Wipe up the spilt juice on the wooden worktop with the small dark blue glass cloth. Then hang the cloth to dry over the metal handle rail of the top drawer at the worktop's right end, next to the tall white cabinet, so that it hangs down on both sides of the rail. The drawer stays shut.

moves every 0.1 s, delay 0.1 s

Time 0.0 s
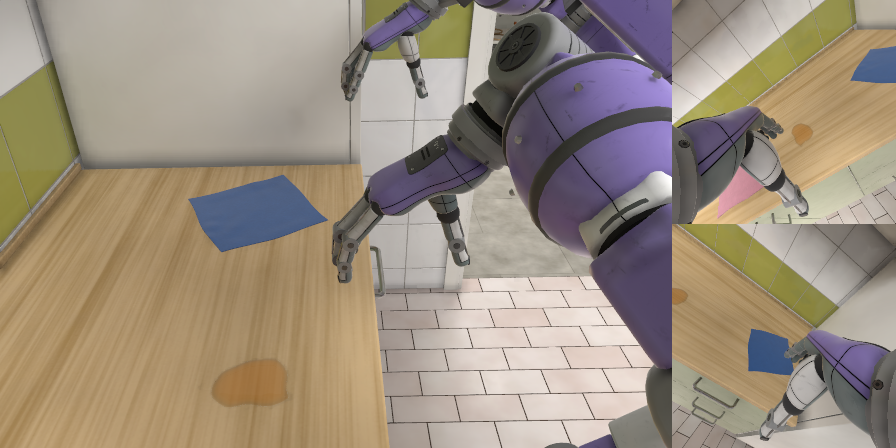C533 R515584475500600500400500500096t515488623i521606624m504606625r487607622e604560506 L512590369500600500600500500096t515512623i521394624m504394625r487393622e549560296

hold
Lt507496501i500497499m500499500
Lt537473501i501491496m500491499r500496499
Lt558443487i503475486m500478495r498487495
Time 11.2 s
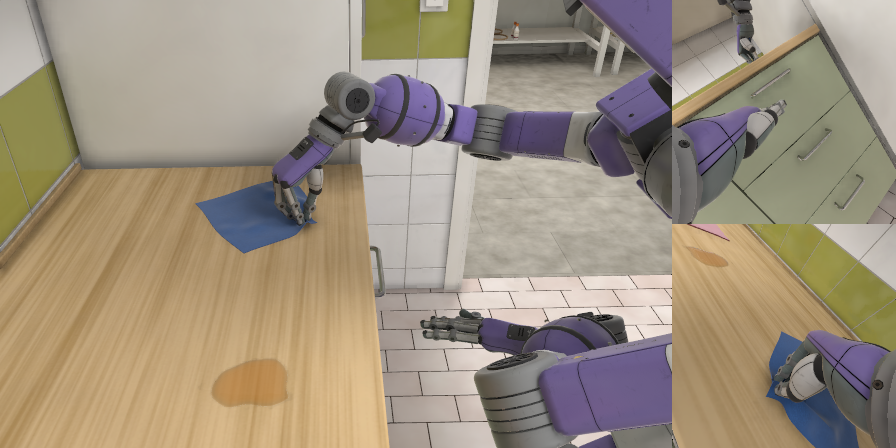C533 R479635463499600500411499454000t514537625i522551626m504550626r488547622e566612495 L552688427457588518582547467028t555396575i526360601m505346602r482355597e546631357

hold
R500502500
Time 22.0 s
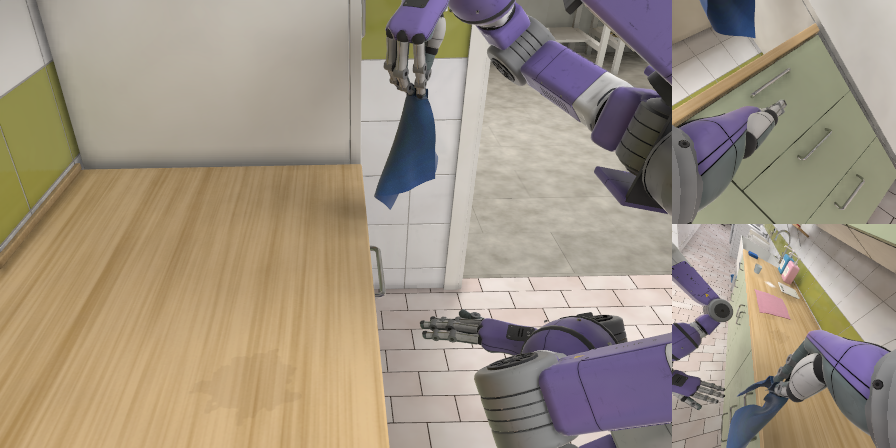C533 R525574452500600500443500418000t514538625i522550626m504550626r488547622e578577505 L552688427457588518582547467028t555396575i526360601m505346602r482355597e546631357

hold
hold
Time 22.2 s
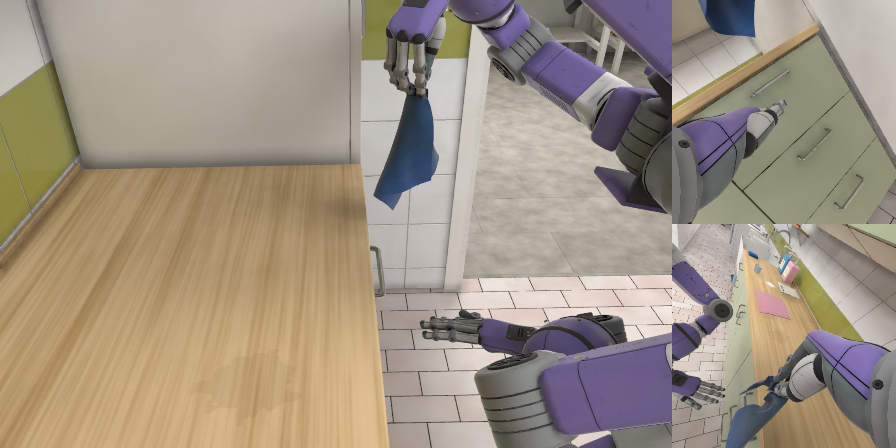C533 R525574452500600500443500418000t514538625i522550626m504550626r488547622e578577505 L552688427457588518582547467028t555396575i526360601m505346602r482355597e546631357

hold
hold
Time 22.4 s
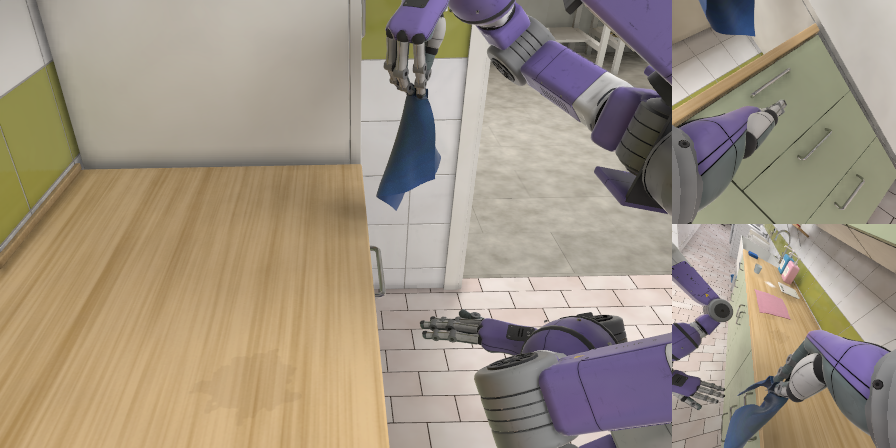C533 R525574452500600500443500418000t514538625i522550626m504550626r488547622e578577505 L552688427457588518582547467028t555396575i526360601m505346602r482355597e546631357

hold
hold
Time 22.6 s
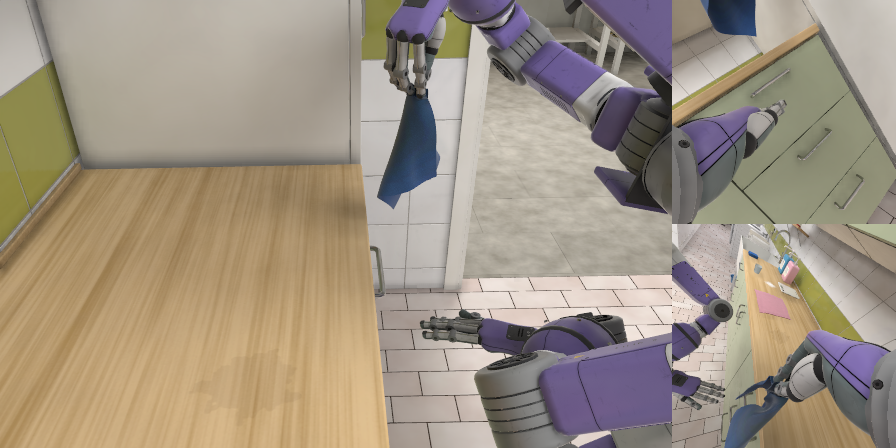C533 R525574452500600500443500418000t514538625i522550626m504550626r488547622e578577505 L552688427457588518582547467028t555396575i526360601m505346602r482355597e546631357

hold
hold
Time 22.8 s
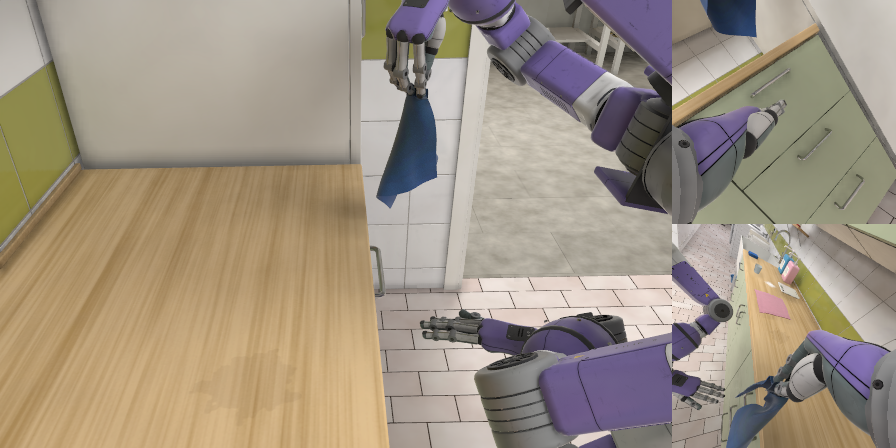C533 R525574452500600500443500418000t514538625i522550626m504550626r488547622e578577505 L552688427457588518582547467028t555396575i526360601m505346602r482355597e546631357

hold
hold
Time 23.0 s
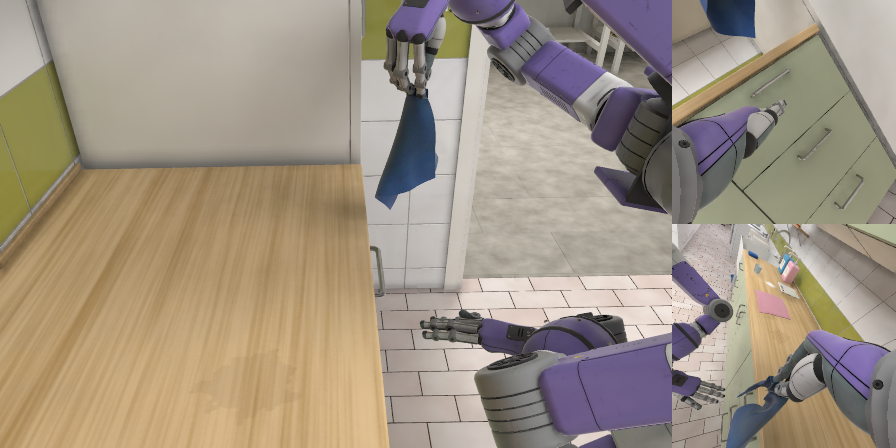C533 R525574452500600500443500418000t514538625i522550626m504550626r488547622e578577505 L552688427457588518582547467028t555396575i526360601m505346602r482355597e546631357

hold
hold
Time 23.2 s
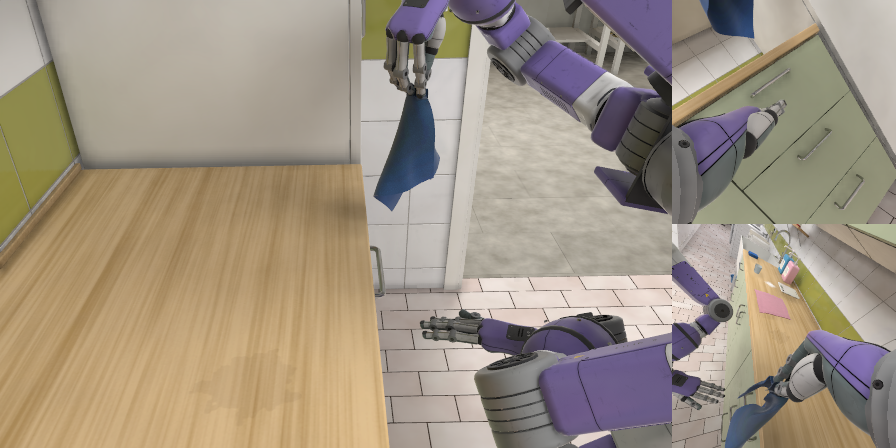C533 R525574452500600500443500418000t514538625i522550626m504550626r488547622e578577505 L552688427457588518582547467028t555396575i526360601m505346602r482355597e546631357

hold
hold
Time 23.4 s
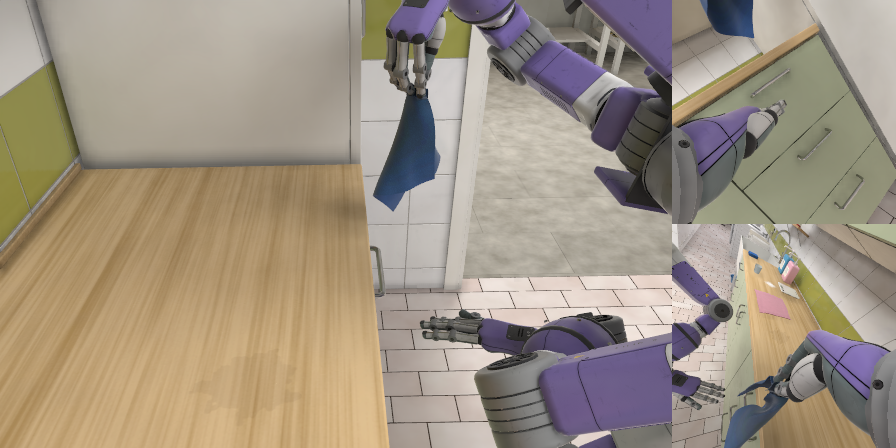C533 R525574452500600500443500418000t514538625i522550626m504550626r488547622e578577505 L552688427457588518582547467028t555396575i526360601m505346602r482355597e546631357

hold
hold
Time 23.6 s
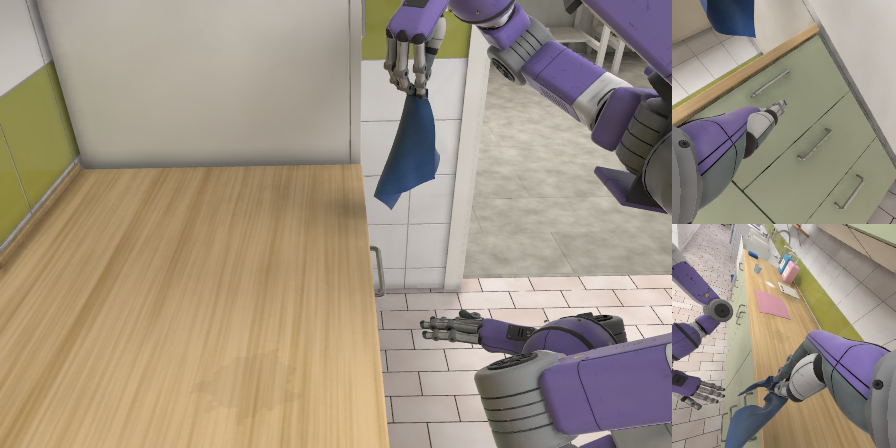C533 R525574452500600500443500418000t514538625i522550626m504550626r488547622e578577505 L552688427457588518582547467028t555396575i526360601m505346602r482355597e546631357

hold
hold
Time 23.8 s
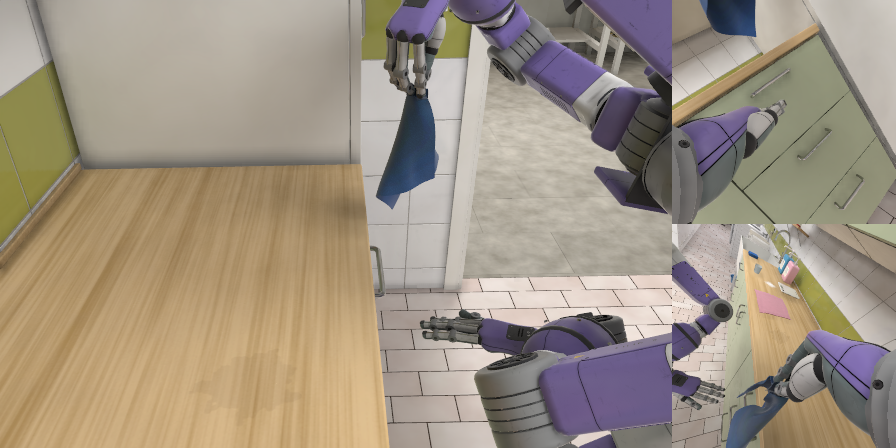C533 R525574452500600500443500418000t514538625i522550626m504550626r488547622e578577505 L552688427457588518582547467028t555396575i526360601m505346602r482355597e546631357

hold
hold
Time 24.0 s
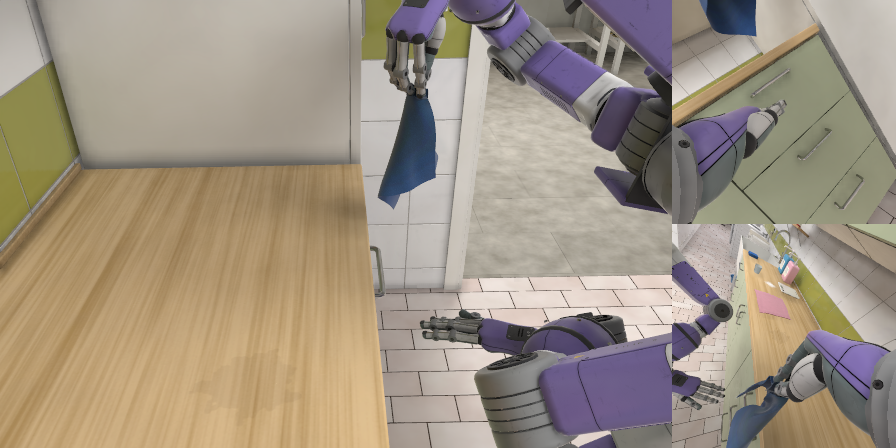C533 R525574452500600500443500418000t514538625i522550626m504550626r488547622e578577505 L552688427457588518582547467028t555396575i526360601m505346602r482355597e546631357

R499501500500499500500
R499504500500497500500
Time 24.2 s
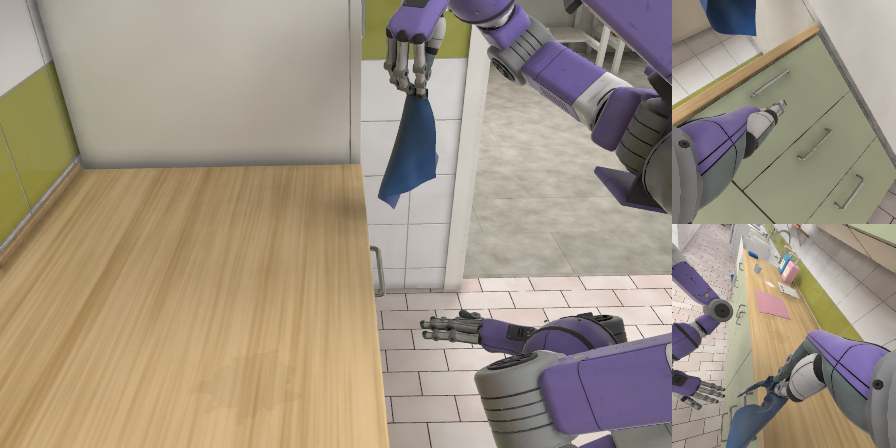C533 R525574452500600500443500418000t514538625i522550626m504550626r488547622e578577505 L552688427457588518582547467028t555396575i526360601m505346602r482355597e546631357

R498507500500495500500
R498509501500494500500
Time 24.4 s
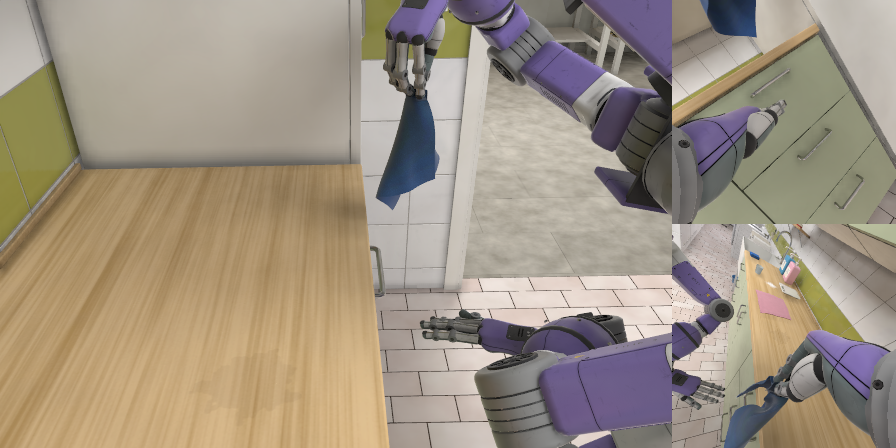C533 R525575452500600500445500417000t514538625i522550626m504550626r488547622e578577505 L552688427457588518582547467028t555396575i526360601m505346602r482355597e546631357

R497512501500491500500
R496515501500489500500
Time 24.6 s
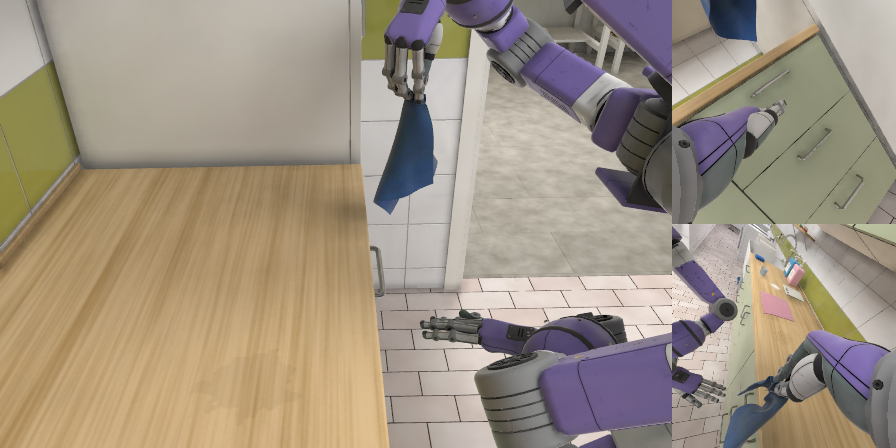C533 R524576452500600500448500414000t514538625i522550626m504550626r488547622e578578505 L552688427457588518582547467028t555396575i526360601m505346602r482355597e546631357

R494517500500489500500
R492518501500489500500
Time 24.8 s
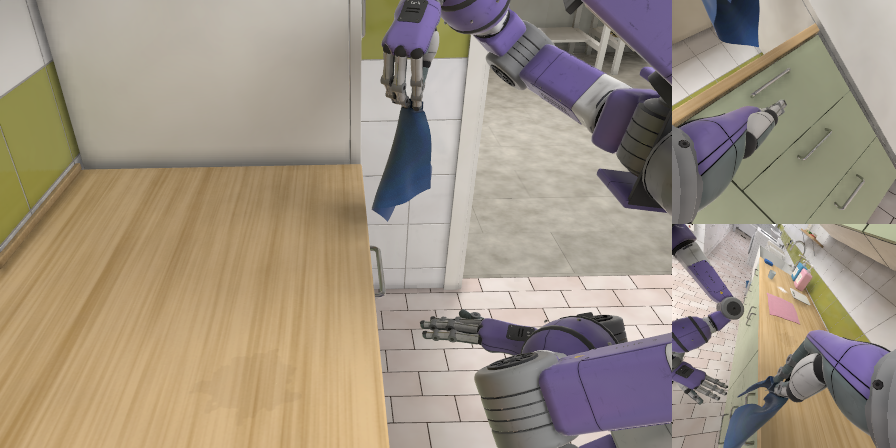C533 R523580452500600500456500410000t514538625i522550626m504550626r488547622e577580505 L552688427457588518582547467028t555396575i526360601m505346602r482355597e546631357

R490519501500489500500
R488519500500490500500
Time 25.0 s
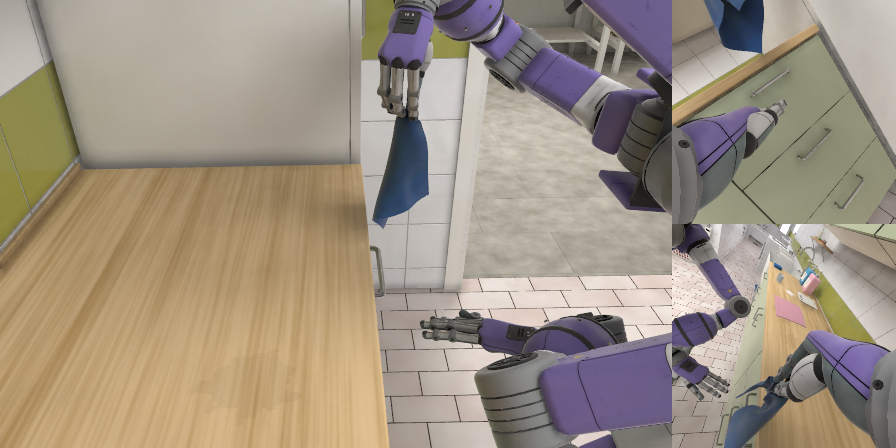C533 R522584452500600500463500407000t514538625i522550626m504550626r488547622e577581505 L552688427457588518582547467028t555396575i526360601m505346602r482355597e546631357

R487519500500492500500
R487520500500494500500
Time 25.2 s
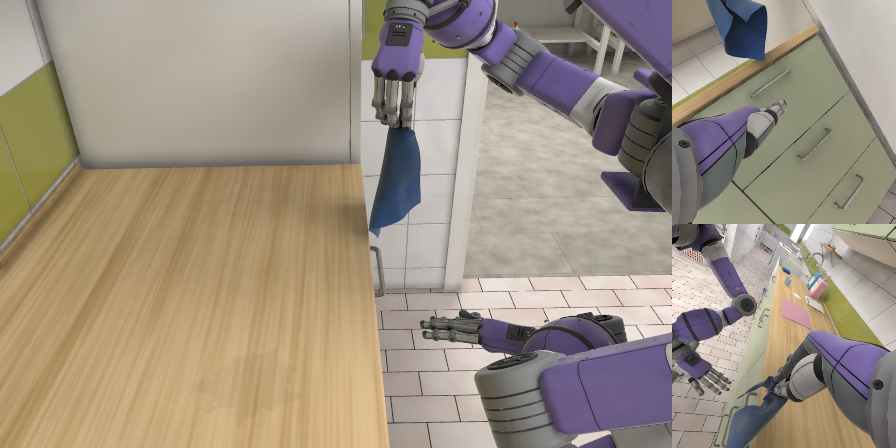C533 R519588452500600500470500405000t514538625i522550626m504550626r488547622e575583504 L552688427457588518582547467028t555396575i526360601m505346602r482355597e546631357

R489520500
R490522500e501504501
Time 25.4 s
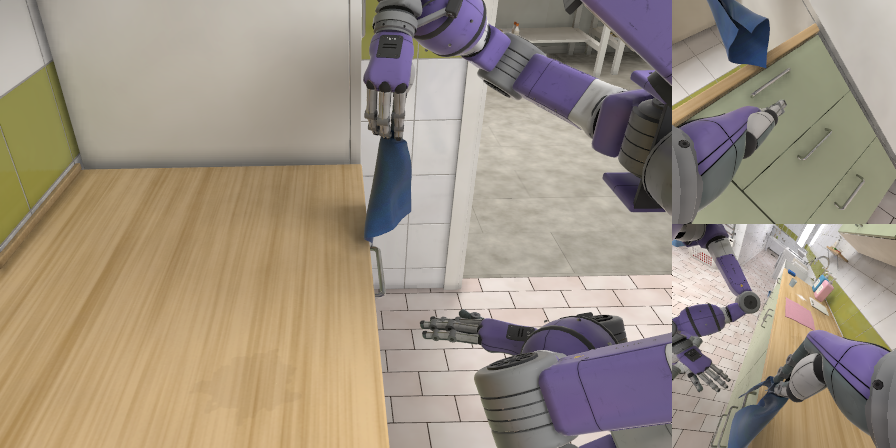C533 R516592452500600500475500403000t514538625i522550626m504550626r488547622e574584504 L552688427457588518582547467028t555396575i526360601m505346602r482355597e546631357

R492522501
R496523501
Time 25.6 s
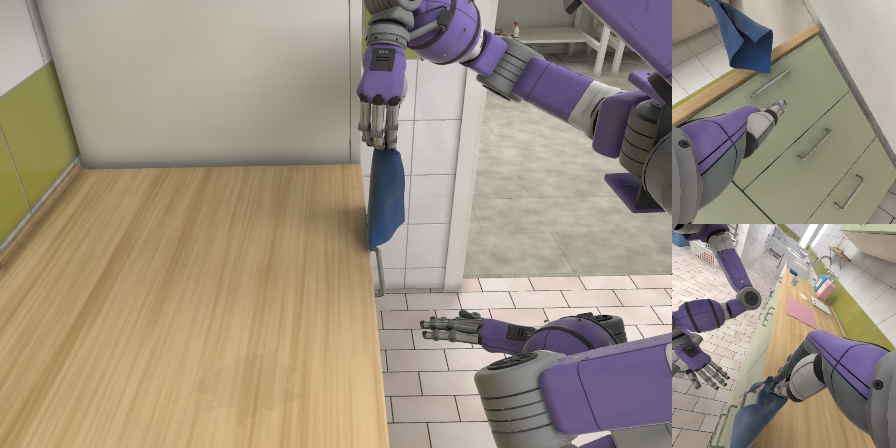C533 R514597452500600500476500403000t514538625i522550626m504550626r488547622e574585504 L552688427457588518582547467028t555396575i526360601m505346602r482355597e546631357

R500525500
R503526500500499501500
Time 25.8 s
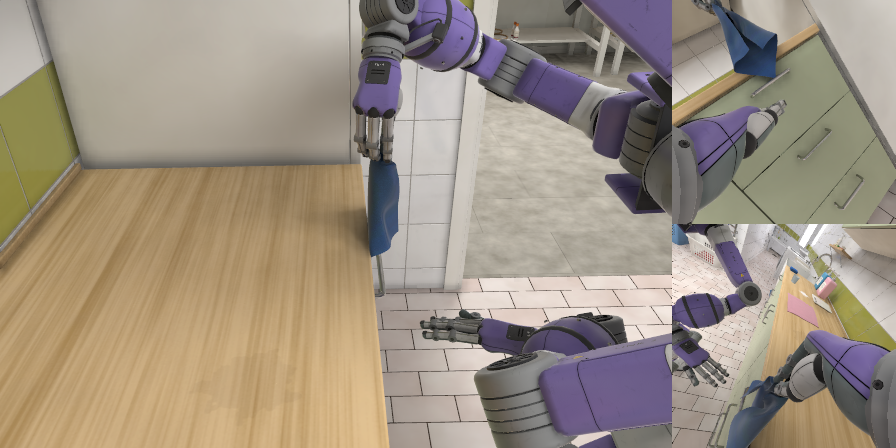C533 R513602453500600500475500403000t514538625i522550626m504550626r488547622e574586504 L552688427457588518582547467028t555396575i526360601m505346602r482355597e546631357

R505526500
R506525500500500500500
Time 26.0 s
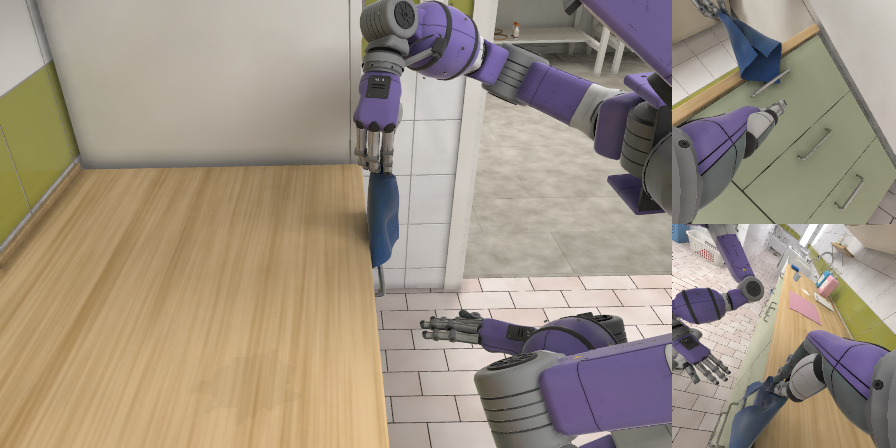C533 R514607452500600500476500403000t514538625i522550626m504550626r488547622e577588505 L552688427457588518582547467028t555396575i526360601m505346602r482355597e546631357

R506521500
R506518500
